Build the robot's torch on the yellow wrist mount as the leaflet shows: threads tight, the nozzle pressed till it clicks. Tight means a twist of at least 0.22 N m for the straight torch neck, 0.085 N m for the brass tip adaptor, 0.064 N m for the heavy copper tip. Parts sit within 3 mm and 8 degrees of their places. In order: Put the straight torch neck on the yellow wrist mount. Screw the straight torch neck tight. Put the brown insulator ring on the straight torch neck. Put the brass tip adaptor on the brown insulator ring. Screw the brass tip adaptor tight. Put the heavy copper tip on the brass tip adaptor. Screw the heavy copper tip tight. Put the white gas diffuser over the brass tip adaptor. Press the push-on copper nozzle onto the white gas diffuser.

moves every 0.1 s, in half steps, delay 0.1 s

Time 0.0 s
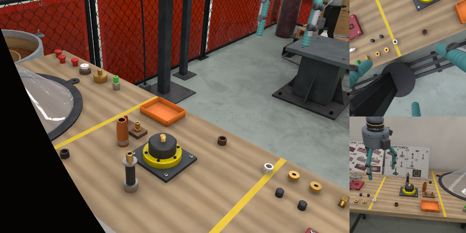C533 R571567437487597477408497538128e617450458

hold
B504500502
B515500507
B529500514
B542499521
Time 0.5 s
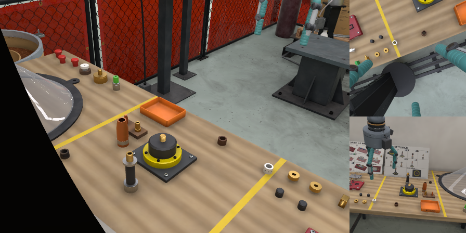C533 R568566438487597478407496537128e615449459

B552499526
B559498529
B561496529
B559495529
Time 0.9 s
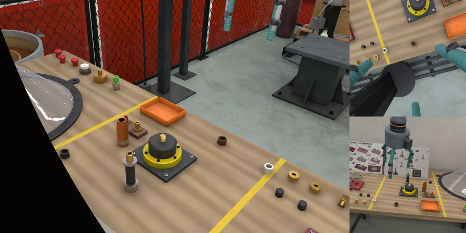C533 R549567445489597477405497530128e596449468

B553494526
B544494522
B531496516
B517497509
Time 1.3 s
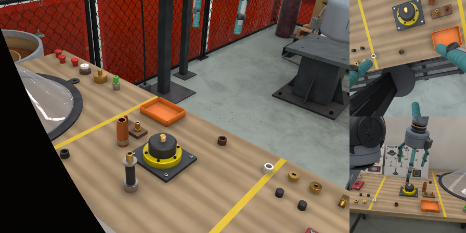C533 R531567452492597476403497523128e576450479

hold
hold
hold
hold
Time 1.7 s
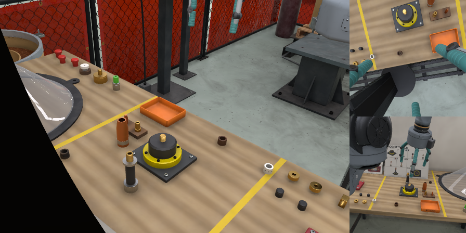C533 R530566452491597476402497522128e572450481

hold
hold
hold
hold
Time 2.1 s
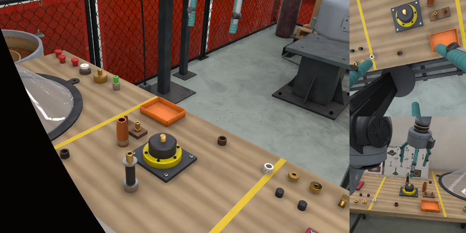C533 R530567453491597476402497522128e572450481

hold
hold
R500502500
R500510500e500512500
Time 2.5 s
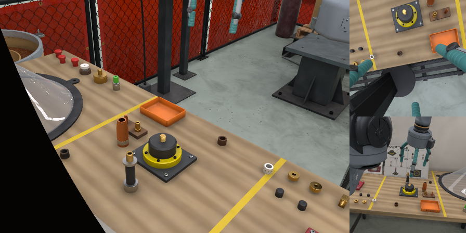C533 R530567453491597476402497522128e572450481

R500524500e500524500
R500538500e500536500
R500548500e496544499
R500554500e494548498
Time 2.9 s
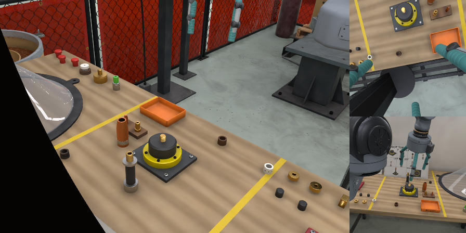C533 R530573453491597476402497522128e572454481

R500550500e496548499
R500548500e500546500
R500544500e502546501
R500544500e502546501
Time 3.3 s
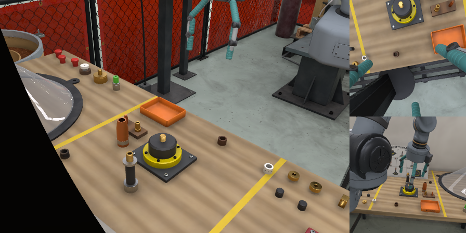C533 R530584453492597476402497522128e571465480

R500542500e502544501
R500544500e500544500
R500544500e500544500
R500544500e502544501
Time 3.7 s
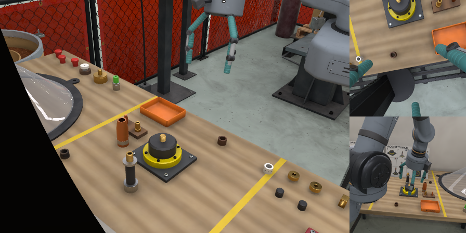C533 R530593453491597476402497522128e571474480

R500544500e502544501
R500540500e504542501
R500530500e510536503
R500516500e508522502
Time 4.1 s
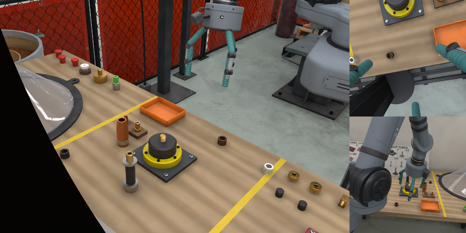C533 R530602453491597476402497522128e571484480

hold
hold
hold
hold
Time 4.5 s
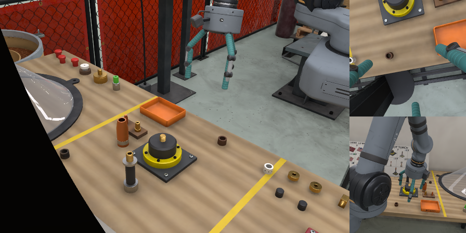C533 R530603453491597476402497522128e573486481

hold
R488490484503486509460
R472482467509468519460
R457482450518452532460
R445488438523438542460
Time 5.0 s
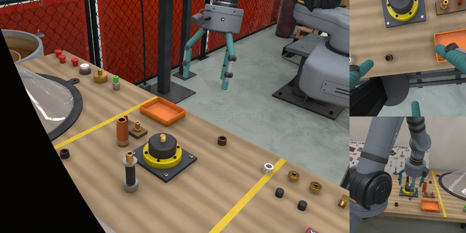C533 R527601449487597477401490510122e573486479

R444492429523428540460
R446494428522422532460
R447498432520418523460
R450500435522416519460
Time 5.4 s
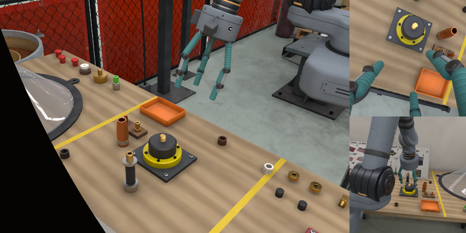C533 R516599435471594482416466458088e571486468

R452500436522416519500
R454500436522416519500
R454502438522416519500
R454502438522416519500
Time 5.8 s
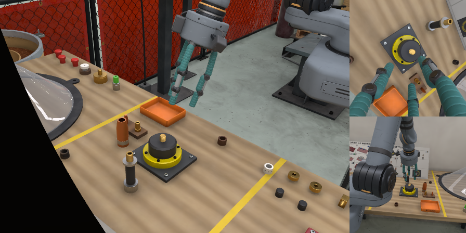C533 R505599421471593480463469412051e563490460

R454504438521416521500
R454504436521416521500
R452506436523418521500
R450506435525418516500
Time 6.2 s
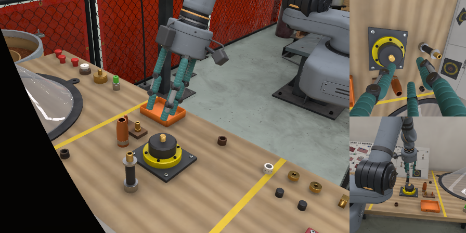C533 R495600408471593477526485405048e555495452

R452510436532420499500
R456510439538428484500
R462512447534440477500
R468514455528452477500
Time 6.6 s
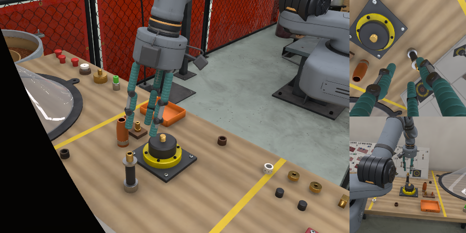C533 R485602394484598485575502434048e541505436

R475516465522460482500
R484526476514470489500
R491530487505478497500
R496518499
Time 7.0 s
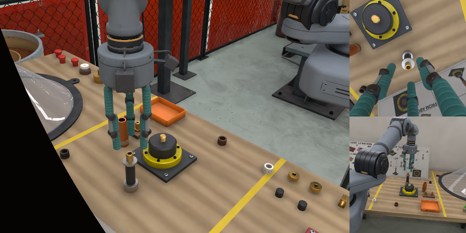C533 R480606386501600499591498460048e529522418

R498504501
hold
hold
hold
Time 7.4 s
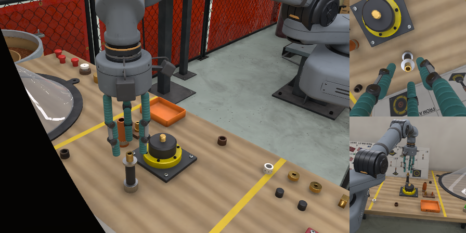C533 R480608386501600499593499464048e528524417

R499516502501500502500
R499534502
R500554500501500502500
R500566500
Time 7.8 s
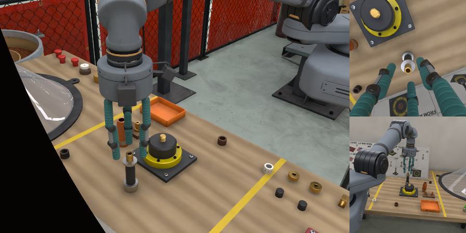C533 R480612386500600500593500464048e528525417

R500570500
R500568500
R500560500
R500550500
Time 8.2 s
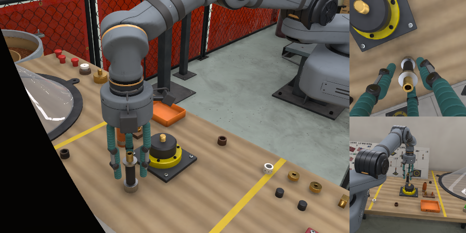C533 R480626386499600501593501464048e527532416

R500538500
R500528500
R498514499
hold
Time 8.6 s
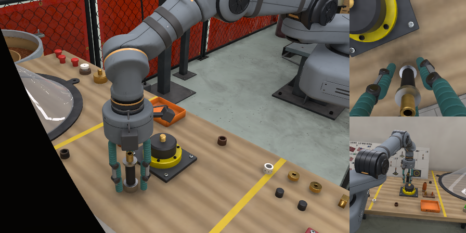C533 R480635386499600500593501464048e526537415

hold
R500500500500500500460
R500500500500500500460
R500500500500500500460
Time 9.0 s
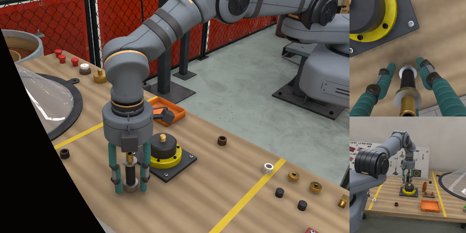C533 R480635386499600500593501464046e526538415

R500500500500500500460
R500500500500500500463
hold
hold
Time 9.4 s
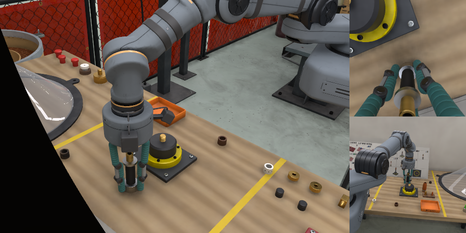C533 R480635386499600500593501464032e526538415

hold
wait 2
R501480504499488502500
R503460509496474507500
R507450519490458520500
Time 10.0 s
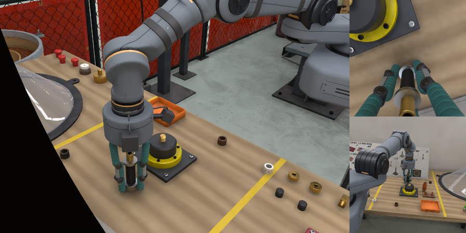C533 R480634386498600500594501467032e526536416

R515452527487446530500e549420573
R520456531490436535500e562432581
R519462533495430536500e558442572
R522468532504426530500
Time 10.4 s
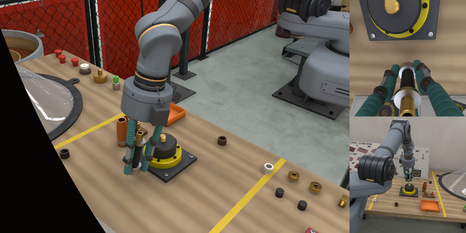C533 R482625391480597489598521504032e536521430

R521468533514424523500
R523470536523424515500
R524472538527426506500
R526476539531426493500
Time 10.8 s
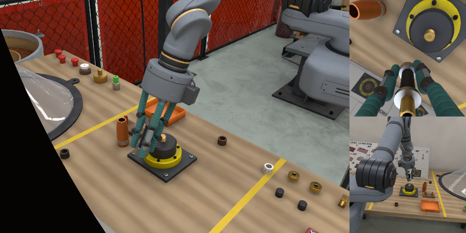C533 R487618399469593482575535556032e545511440

R528478540533428481500
R530480540531430474500
R531484545528432471500
R527498537518446476500
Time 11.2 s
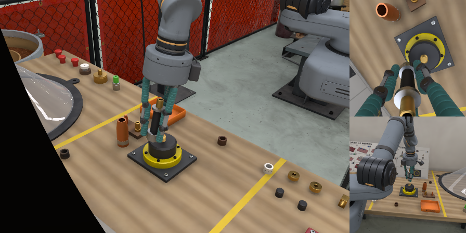C533 R493613407487599492536512593032e542507441

R518514524508464486500
R509516511504482495500
R503506503502494499500
hold
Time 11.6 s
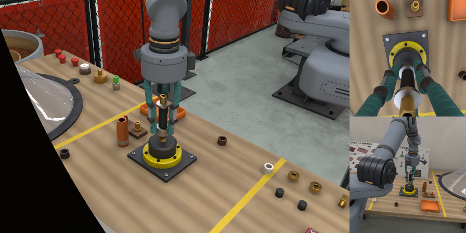C533 R497615413500600499508501600032e539509440

hold
R498504499
R499510498501500502500
R501514498
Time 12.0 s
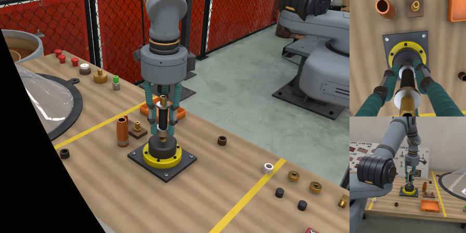C533 R497615413500600499507501600032e538509440

R502512499
R500512500
R500512500500508500500
R500508500500546500500
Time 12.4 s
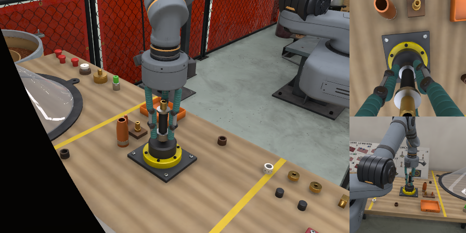C533 R497619413499600500507500600032e538511439

R500502500500586500500
R500502500502604501500
R500502500502608501500
R500502500502610501500
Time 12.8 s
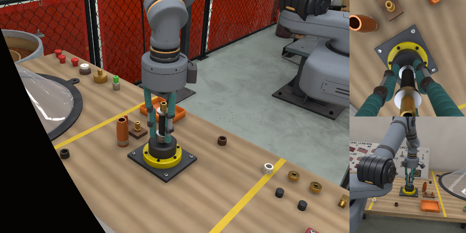C533 R497619413499600500556500583032e538511439

R500502500502610501500
R500502500502610501500
R500502500502610501500e501510502
R500502500502610501500
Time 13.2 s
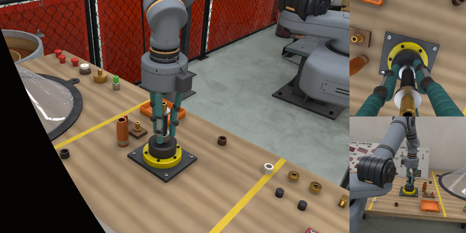C533 R497619413500600501599500516032e537511438

R500502500502608501500
R500502500502608501500
R500502500502610501500
R500502500500610500500
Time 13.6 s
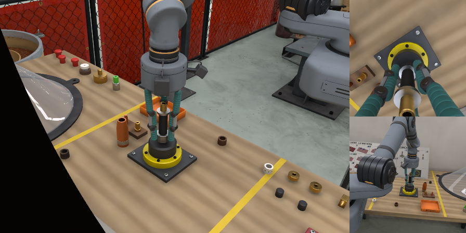C533 R497619413500600501580500439032e537512439

R500502500500610500500
R500502500500610500500
R500502500500610500500
R500502500502608499500
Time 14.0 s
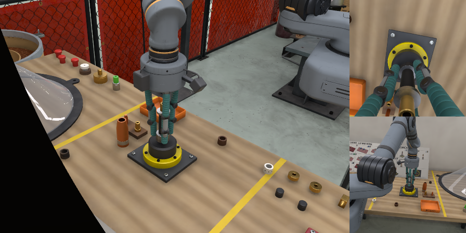C533 R497619413501600500510500401032e537512439

R500502500502608499500
R500502500500610500500
R500502500500610500500
R500502500502610501500
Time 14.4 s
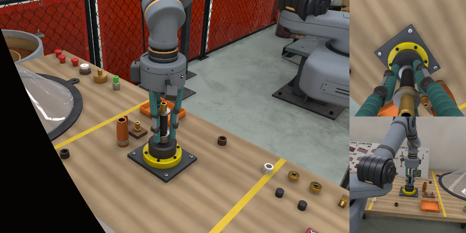C533 R497619413501600499435500424032e537511439

R500502500502610501500
R500502500502610501500
R500502500500608500500
R500502500500608500500
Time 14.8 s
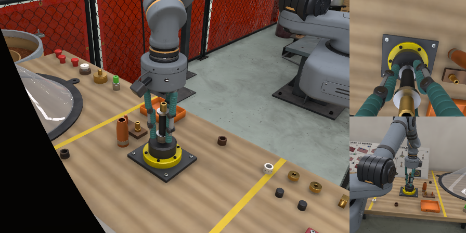C533 R497620413500600499400500495032e537511439

R500502500502610499500
R500502500502610499500
R500502500500602500500e501506502
R500502500500564500500
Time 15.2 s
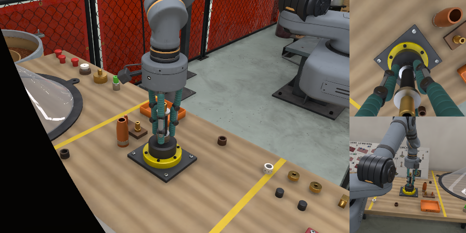C533 R497620413499600499428500569032e537510438

R500502500500524500500
hold
hold
R500498500500500500500
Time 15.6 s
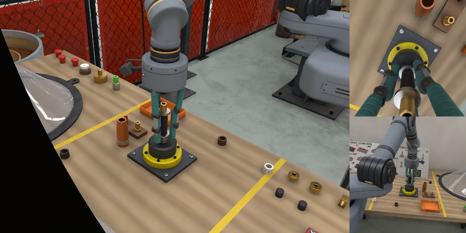C533 R497620413499600499451500587032e538511439

hold
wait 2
R500500500500500500515
R500500500500500500509
hold
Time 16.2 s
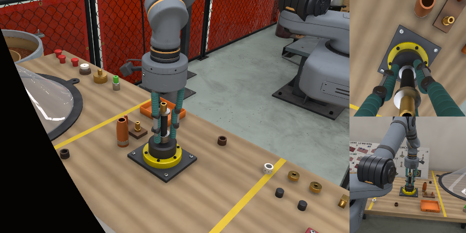C533 R497620413499600499451500587037e538511439

hold
R500500500500496500500
R500500500500464500500
R500502500500422500500
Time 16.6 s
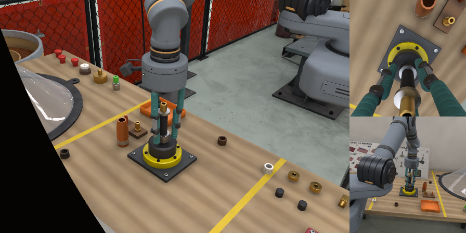C533 R497620413499600499447500585041e538511439

R500502500500400500500
R500500500500396500500
R500500500500394500500
R500500500498394499500
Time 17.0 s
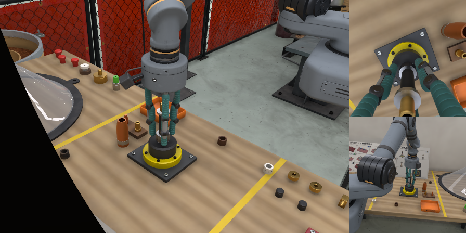C533 R497620413500600499404500529041e537511439

R500500500498394499500
R500500500500394500500
R500500500500394500500
R501500498498394499500
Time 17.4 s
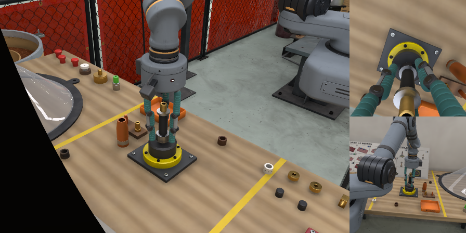C533 R497620413500600499412500452041e537511439

R500500500498394499500
R500500500500396500500
R500500500500396500500
R500500500501394498500
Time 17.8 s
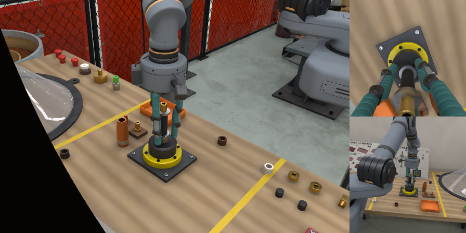C533 R497620413501600500471500404041e537511438

R500500500501394498500
R500500500498394499500
R500500500498394499500
R499500502498396499500
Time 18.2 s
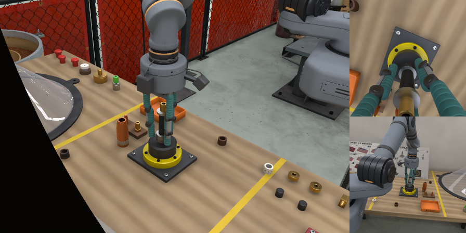C533 R497620413501600501548500412041e537511438

R500500500500396500500
R500500500500394500500
R500500500500394500500
R500500500500394500500
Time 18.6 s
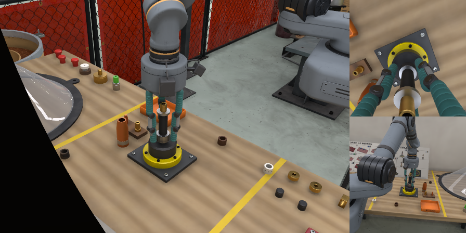C533 R497620413500600501596501472041e537511438

R500500500500394500500
R500500500501394498500e505506506
R500500500501394498500
R500500500498396499500
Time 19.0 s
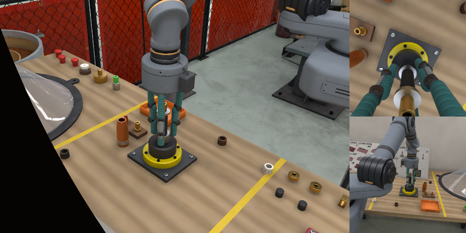C533 R497620413499600501588500548041e538511438

R498500499498396499500
R500500500500394500500
R500500500500394500500
R501500498498398499500
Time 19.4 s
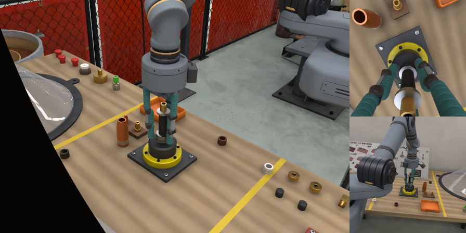C533 R497620413499600500528500596041e538512439

R500500500500430500500
R500500500500470500500
hold
R500500500500502500460
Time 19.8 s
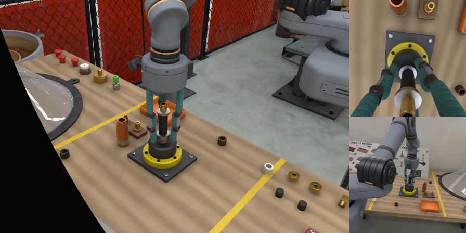C533 R497620413499600500486500599041e538511439

hold
hold
hold
hold
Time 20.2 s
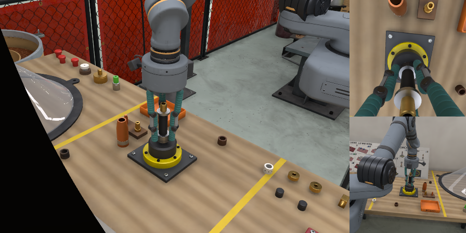C533 R497620413499600500487500599032e538511439

hold
R500500500500502500500
R500500500500538500500
R500500500500582500500
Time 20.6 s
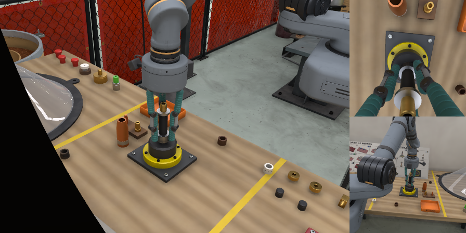C533 R497620413499600500491500600032e538511439

R500500500500606500500
R500500500502612501500
R500500500502612501500
R500500500502612501500
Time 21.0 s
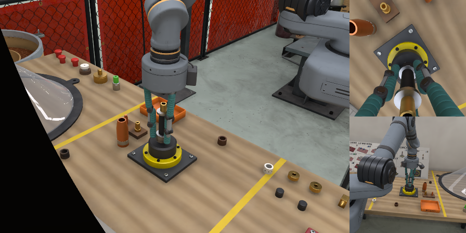C533 R497620413499600500563500578032e538511439

R500500500500614500500
R500500500502614501500
R500500500502612501500
R500500500500612500500e499508504
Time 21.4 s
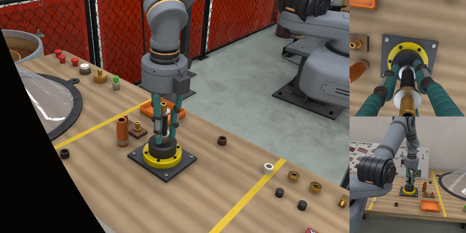C533 R497620413500600501600500505032e537511438

R500500500500612500500
R500500500502612501500
R500500500502612501500
R500500500502614501500
